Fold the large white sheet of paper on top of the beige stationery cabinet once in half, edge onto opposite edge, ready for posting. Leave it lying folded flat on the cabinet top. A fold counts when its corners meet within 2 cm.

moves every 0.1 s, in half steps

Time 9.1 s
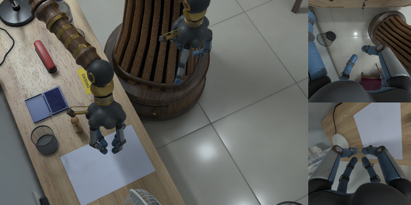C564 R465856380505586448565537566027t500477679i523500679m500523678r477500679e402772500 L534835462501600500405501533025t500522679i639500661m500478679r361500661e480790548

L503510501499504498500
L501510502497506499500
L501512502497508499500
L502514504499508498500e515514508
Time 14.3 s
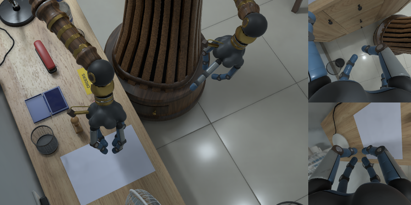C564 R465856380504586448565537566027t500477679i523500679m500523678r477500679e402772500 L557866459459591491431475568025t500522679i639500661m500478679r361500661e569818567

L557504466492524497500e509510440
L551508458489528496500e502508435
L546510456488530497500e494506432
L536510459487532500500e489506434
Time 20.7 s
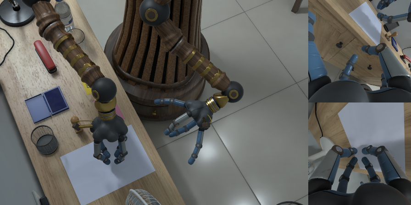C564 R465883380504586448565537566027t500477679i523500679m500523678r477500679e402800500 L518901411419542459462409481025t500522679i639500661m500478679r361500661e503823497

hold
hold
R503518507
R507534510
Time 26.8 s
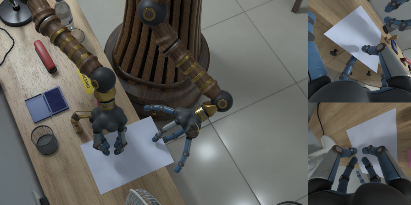C564 R465877386505586449565536567027t500477679i524500679m500524679r477500679e397801503 L507901404418542462462409482025t500522679i639500661m500478679r361500661e501820495

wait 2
R499498503
L498498501
hold
L499496503
hold
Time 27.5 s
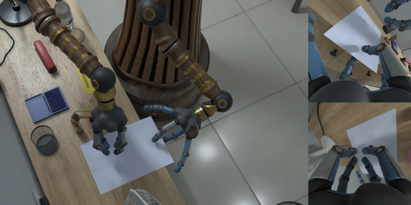C564 R464877386505586449565536567027t500477679i524500679m500524679r477500679e397801503 L507901404418542462462409482025t500522679i639500661m500478679r361500661e501820496

L499498503
Lt500495500m500503500
Lt500494499
Lt500494499m500503500
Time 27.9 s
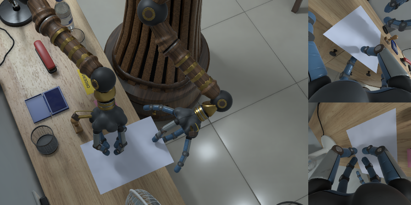C564 R464877386505586449565536567027t500477679i524500679m500524679r477500679e397801503 L506901404418542462462409482018t500517678i639500661m500480679r361500661e501820496

Lt500494499m500503500
Lt500494499m500503500
Lt500494499m500503500
Lt500493498m500503500
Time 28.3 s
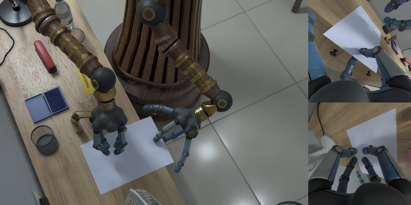C564 R464877386505586449565536567027t500477679i524500679m500524679r477500679e397801503 L506901404418542462462409482008t500510677i639500661m500483679r361500661e501820496

Lt500492497m500503500
Lt500491496m500503500
Lt500492495m500503499
hold
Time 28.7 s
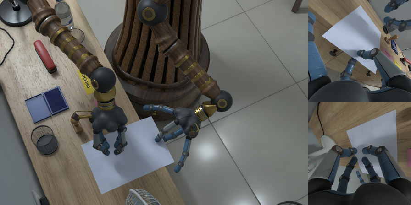C564 R464877386505586449565536567027t500477679i524500679m500524679r477500679e397801503 L506901404418542462462409482000t500502673i639500661m500484680r361500661e501820496

Lt500495497m500503499
hold
R497498504 L501496502
R486492509 L500484500502500495500m500504499
R472486516 L498468501506500488500
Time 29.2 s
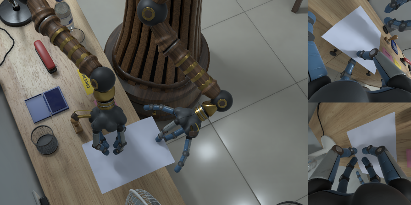C564 R463877387505586449565536567027t500477679i524500679m500524679r477500679e395801504 L507900404418544463461410481000t500500673i639500661m500483680r361500661e500820496

R455480522 L494450501507500483500
R444474527 L494436501509500478500
R438472527 L490418498512500474500
R438474527 L489406496513502472500
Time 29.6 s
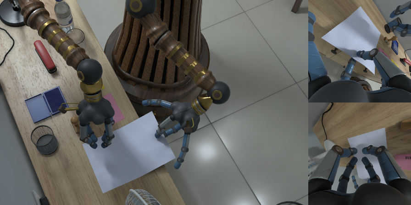C564 R452872392505585448565537566027t500477679i524500679m500524679r477500679e385801511 L506887403426559466447419475000t500500673i639500661m500484681r361500661e489813500

R440474528e453486527 L487400495512502470500
R444474527 L486402493512500470500
R455480522 L482406491514500469500
R468486515 L476408487514500469500
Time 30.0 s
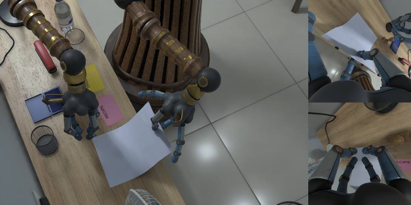C564 R440867397505585448565537566027t500477679i524500679m500524679r477500679e376799518 L503867402442577473430436468000t500500673i639500661m500484681r361500661e479806503

R484492508 L472410487515500471500
L471412485515502471500
L473414484514502469500
L472414487514500469500e477454480
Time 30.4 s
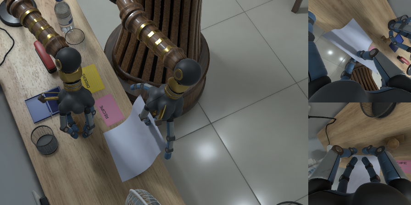C564 R437866398505586449565536567027t500477679i524500679m500524679r477500679e374798519 L497848399461590482418457462000t500500673i639500661m500484681r361500661e474798502

L470414488514500469500e462422476
L472416487513500472500e451394472
L474430488509500478500e460402477
L483450493507500483500e474426483
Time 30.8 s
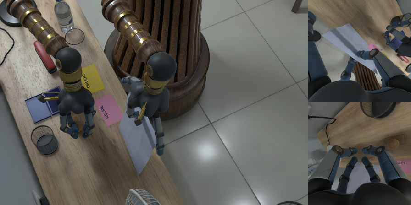C564 R437866398505586449565536567027t500477679i524500679m500524679r477500679e374799519 L491832397480597491412478459000t500500672i639500661m500483681r361500661e465779498

R504496503 L494474496504500489500e488456488
Le498486492
L503498501
hold
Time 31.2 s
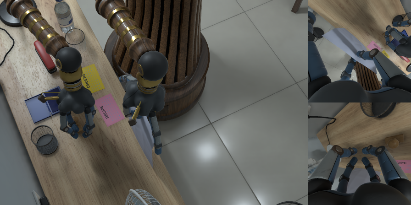C564 R437866398505586449565536567027t500477679i524500679m500524679r477500679e374798519 L490828396484598493411483458000t500500672i639500661m500483681r361500661e463774498

hold
hold
R503498501 L503500501
R504498500
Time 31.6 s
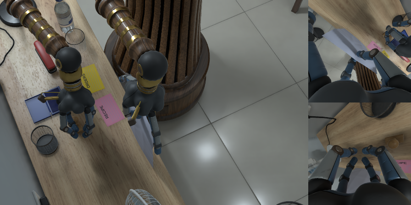C564 R437866398505586449565536567027t500477679i524500679m500524679r477500679e374798519 L490828396484598493411483458000t500500672i639500661m500483681r361500661e463774498

L505500502
hold
hold
hold
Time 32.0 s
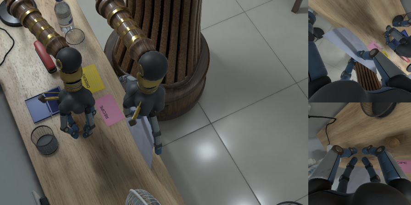C564 R438866398505586449565536567027t500477679i524500679m500524679r477500679e374798519 L490829396484598493411483458000t500500672i639500661m500483681r361500661e463774498

hold
hold
hold
hold
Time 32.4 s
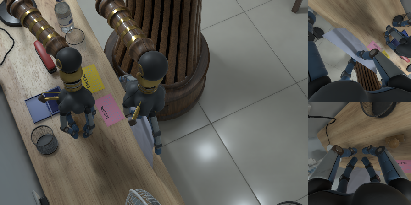C564 R438866398505586449565536567027t500477679i524500679m500524679r477500679e374798519 L490829396484598493411483458000t500500672i639500661m500483681r361500661e463774498

L495500498
L487502495
L480504490
L474508488499500503500
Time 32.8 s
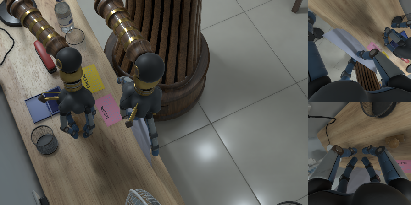C564 R438866398505586449565536567027t500477679i524500679m500524679r477500679e374798519 L487829395484599493411483458000t500500672i639500661m500483681r361500661e463774498

L472510489
L472510489497500504500
L472514487497500508500
L470518488494500512500
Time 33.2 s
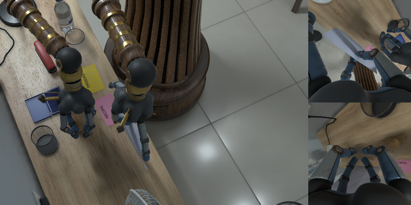C564 R438866398505586449565536567027t500477679i524500679m500524679r477500679e374798519 L480832392481598492411479459000t500500672i639500661m500483681r361500661e463773497

L472524487492500515500
L472530487491500518500
L472538487490500520500
L472548489489500523500
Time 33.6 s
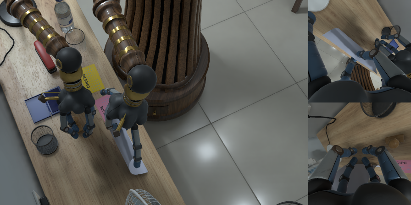C564 R438866398505586449565536567027t500477679i524500679m500524679r477500679e374798519 L472839388470594486415467460000t500500672i639500661m500483681r361500661e463775498

L478556491488500526500
L486562493487500528500
L501572502486500531500e517534499
L517578507483500535500e522540496
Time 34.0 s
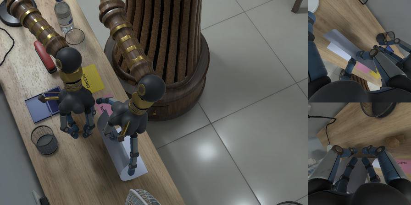C564 R438866398505586449565536567027t500477679i524500679m500524679r477500679e374798519 L468853386451585478423447464000t500499672i639500661m500483681r361500661e465782499

L534580515482500533500
R503498501 L544576519485500529500
L543558520490500525500
L532538516493500517500
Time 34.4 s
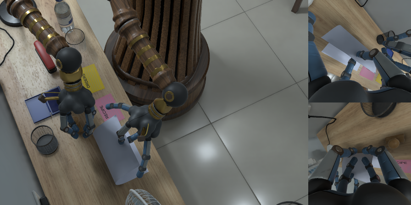C564 R438866398505586449565536567027t500477679i524500679m500524679r477500679e374798519 L475868389435570470437428471000t500499672i639500661m500483681r361500661e471792498

L520518508495500509500
L507506505
hold
hold
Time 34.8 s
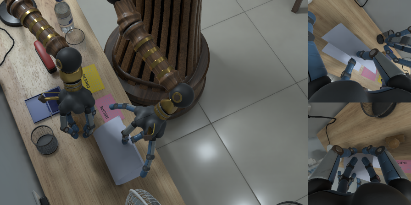C564 R438866398505586449565536567027t500477679i524500679m500524679r477500679e374798519 L477870390432567469439425472000t500499672i639500661m500483681r361500661e473794498

hold
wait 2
R509502491 L509512505500498500500
R517508476 L515528508
R527514463 L519546511502496499500
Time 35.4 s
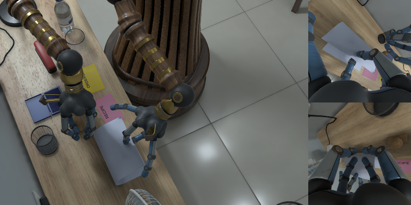C564 R439867395505586449565536567027t500477679i524500679m500524679r477500679e376798517 L478874391433567468439426472000t500499672i639500661m500483681r361500661e474795498

R531516454 L521556512
R534516451 L519556511501498497500
R534516451 L513552509502498495500
R533516453 L507542505503498492500
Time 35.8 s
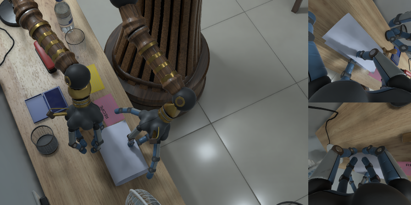C564 R446871384505586449565536567027t500477679i524500679m500524679r477500679e386797507 L481886393435569468438427469000t500499672i639500661m500483681r361500661e477800499

R531516454 L507536505505500491500
R527514463 L504526505505500491500
R520508473 L503518501503500492500
R509502487 L503508501
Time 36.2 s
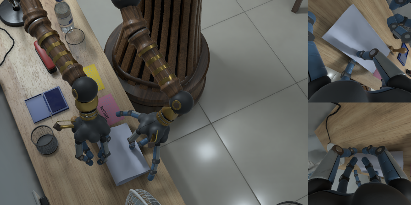C564 R451875376505586449565536567027t500477679i524500679m500524679r477500679e395795500 L482893393439574470434432467000t500499672i639500661m500483681r361500661e479802499

R504498498 L502502504
hold
hold
hold
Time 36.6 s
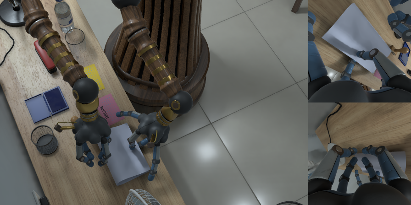C564 R451874375505586449565536567027t500477679i524500679m500524679r477500679e395795500 L482893393440574470434433467000t500499672i639500661m500483681r361500661e479802500

R516506501 L498498501
R530514499 L495498498
R543526497 L493498499
R547536495 L496500500
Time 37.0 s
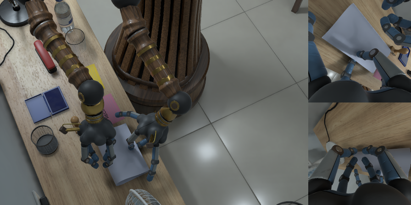C564 R457878374505586449565536567027t500477679i524500679m500524679r477500679e400796498 L481893393440574470434433467000t500499672i639500661m500483681r361500661e478802500

R534542497
R516542501 L500498500
R504540503
R500538504
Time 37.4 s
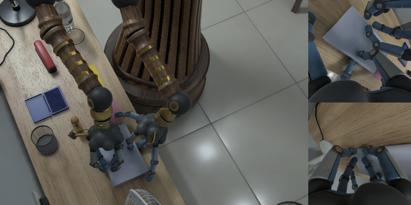C564 R461888374504586449565536567027t500477679i524500679m500524679r477500679e407799497 L481893392440574470434433467000t500499672i639500661m500483681r361500661e478802500

R502536504
R501534502
R501528502
R502520504
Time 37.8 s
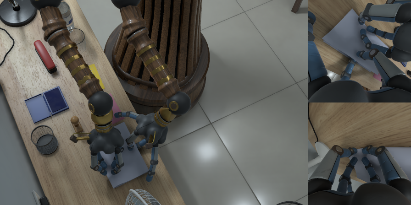C564 R461896374505586449565536567027t500477679i523500679m500524679r477500679e411802497 L481893392440574470434433467000t500499672i639500661m500483681r361500661e478802500

R502510504
R501504502m501501501
R500494500
R503482496i503502501m502502501e502486486
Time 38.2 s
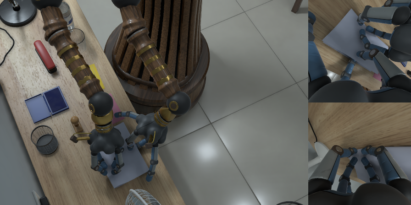C564 R461896374505586449565536567026t500477679i522499678m499523678r477500679e411802497 L480893393440574470434433467000t500499672i639500661m500483681r361500661e478802500

R510468484m502502501
R518458467i501500500m500501500
R524476453
R529502444i499500500m499499500
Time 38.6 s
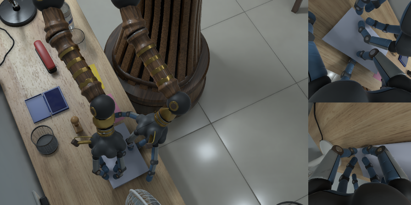C564 R464890367505586449565536567027t500477679i524500679m500524679r477500679e416796491 L480893393440574470434433467000t500499672i639500661m500483681r361500661e478802500

R521520461
R508528485
R500524500
R498516505
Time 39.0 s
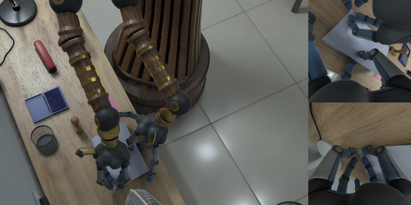C564 R467896361505586449565536567026t500477679i523500679m499523679r477500679e430795488 L481893392440574470434433467000t500499672i639500661m500483681r361500661e478802500

R498508505
Rm502501500
R499498507i503501501m503502501
R499486512
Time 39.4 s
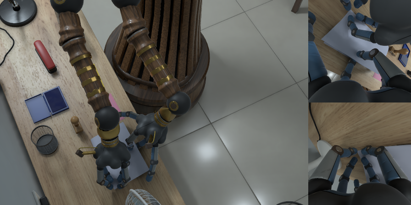C564 R467896361505586449565536567026t500477679i522500678m499522678r477500679e430795488 L481893392440574470434433467000t500499672i639500661m500483681r361500661e478802500

R492472526i503501501
R483462544i501500501 L500496504
R471468560m499500500
R462482574i499500500e412520544
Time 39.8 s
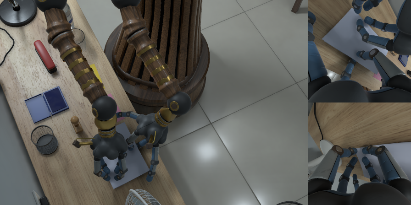C564 R464890369504585448565537566027t500477679i524500679m501524679r477500679e413798494 L481893393440574470434433467000t500499672i639500661m500483681r361500661e478802500

R460498579e419524549
R462512578
R473526555
R488534526
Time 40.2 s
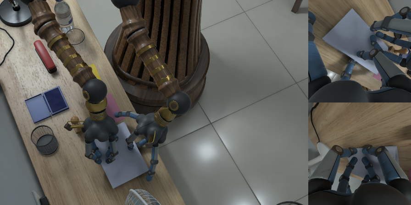C564 R456892384505585448565537566027t500477679i524500679m500523679r477500679e398804505 L481893393440574470434433467000t500499672i639500661m500483681r361500661e478802500

R500530509
R502520504
R502510504
hold
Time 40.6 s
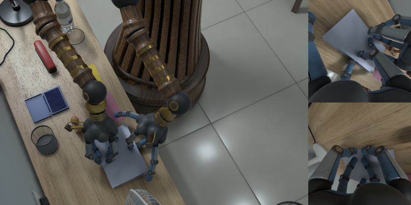C564 R455896385505586448565536566025t500477679i522498678m498522678r477500679e399806506 L481893393440574470434433467000t500499672i639500661m500483681r361500661e478802500

R500498504i502502501m503502501
R500486504i503502501
R496470515i503502501m503502501
R491458528i501501500m500501500
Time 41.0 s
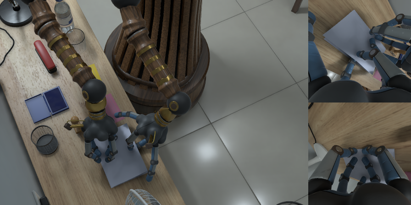C564 R455893386505586449565536567027t500477679i524500679m501523679r477500679e397806507 L481893392440574470434433467000t500499672i639500661m500483681r361500661e478802500

R479476545
R471504556i499499500m499500500
R478524542
R493528517
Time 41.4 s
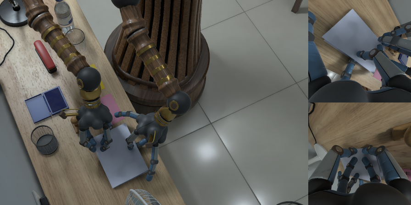C564 R450892395505585448565537566027t500477679i524500679m500524679r477500679e389809516 L481893393440574470434433467000t500499672i639500661m500483681r361500661e478802500

R502526504 L502500499
R503518501
R503508501
Ri502502501
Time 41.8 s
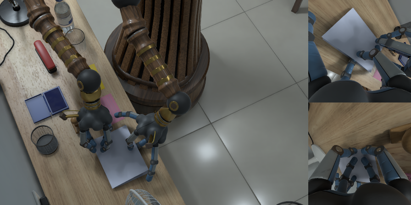C564 R450896396505586449565536567025t500477679i522498678m498522678r477500679e390810516 L481893393440574470434433467000t500499672i639500661m500483681r361500661e478802500

Ri502503501m502502501
Ri503504501m503503501
Rm503503502
Ri504505502m504504502
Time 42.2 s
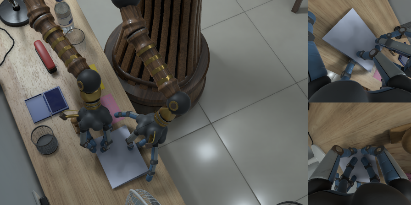C564 R450896395505586449565536567025t500477679i522498678m498522678r477500679e390810516 L480893393440574470434433467000t500499672i639500661m500483681r361500661e478802500

hold
Ri504506502
R501506502m504505502 L503498501
Ri504506502
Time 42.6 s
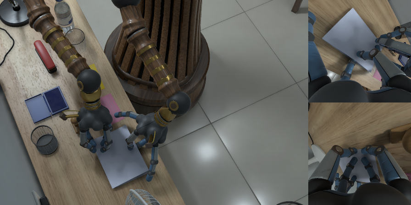C564 R450896395505586449565536567026t500477679i522498678m499522678r477500679e390810516 L481893393440574470434433467000t500499672i639500661m500483681r361500661e478802500

Ri504506502m504505503
Ri505507502m505505503
hold
hold
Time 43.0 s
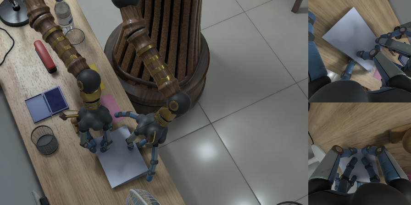C564 R450896395505586449565536567026t500477679i523499678m499522678r477500679e390810516 L481893393440574470434433467000t500499672i639500661m500483681r361500661e478802499

Ri505507502m505506503
Lt500505501m500497500
Ri505508503
Rm506506503 Lt500505501
Lt500505501m500497500
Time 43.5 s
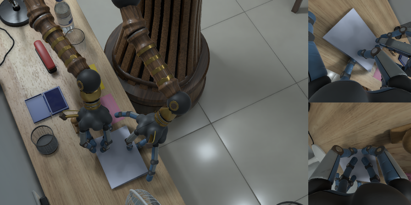C564 R450896395505586448565536567026t500477679i523500679m499523679r477500679e390810516 L481893393440574470434433467004t500505673i639500661m500481681r361500661e478802499

Ri506507502 Lt500505501m500497500
Lt500506501
Rm506506503 Lt500506501m500499499
Lt500506501m500501499
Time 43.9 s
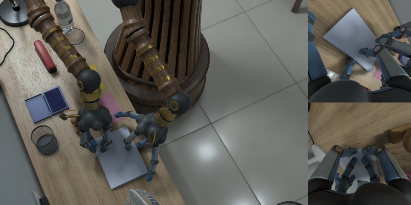C564 R450896395505586448565536567026t500477679i523500678m500523679r477500679e390810516 L481893393440574470434433467014t500512674i639500661m500479680r361500661e478802499

Ri506507503 Lt500506501m500502499
Lt500506501m500501499
Rm506507503 Lt500506500m500501499
Lt500506500
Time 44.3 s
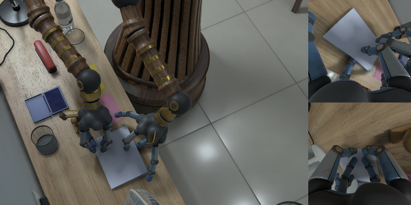C564 R450896395505586448565536567026t500477679i523500679m500523679r477500679e390810516 L481893393440574470434433467020t500520675i639500661m500480679r361500661e478802499

Lt500507501
Rm506507502 L501496502t500509502
L501494502t500509503
Ri507507503 L501492502t500509503
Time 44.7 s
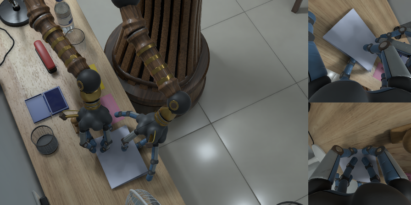C564 R450896395505586448565536566027t500477679i523501679m500524679r477500679e390810516 L481893393440574470434433467030t500530678i639500661m500480679r361500661e478802500

L502492499
Ri507506503 L503492501
L504494503
L509494505
